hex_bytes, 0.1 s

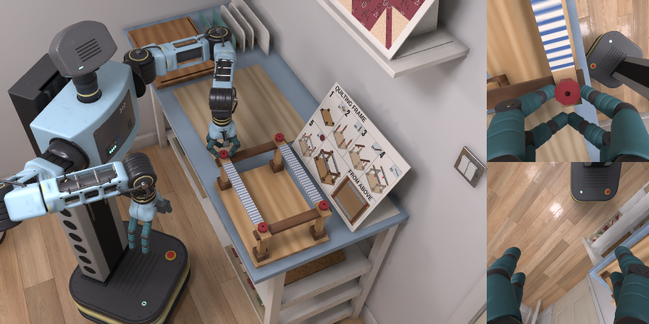R -221 1122 731, 0 100 0, 36 0 93, 112, tips 19 -66 131, 19 66 131, -19 66 131, -19 -66 131. L -49 1252 1111, 0 100 0, -99 0 -17, 24, tips 19 19 131, 19 -21 131, -19 -5 125, -19 6 125. Base. Camera 2259, 1 76 65, 100 -1 0

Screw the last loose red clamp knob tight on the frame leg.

8008008008008008000008008008008008008008008008008008008008077C58027FD7FEAD7EAE80081D8188007C98258007C881F800832821800800800
